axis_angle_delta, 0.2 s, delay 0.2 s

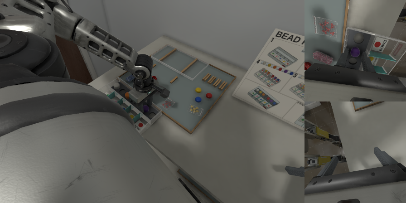R 351 -111 943, -4 50 -86, 100 8 0, 110. L 295 349 837, 0 0 -100, -99 -12 0, 39. Base. Head 50 53. Camera 88 57 1339, 39 46 -80, 77 -64 0

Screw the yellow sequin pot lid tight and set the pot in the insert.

right position: 0.0 0.0 0.0
left position: 2.6 -0.8 3.6; rotation: 0.00 0.00 1.00 15.8
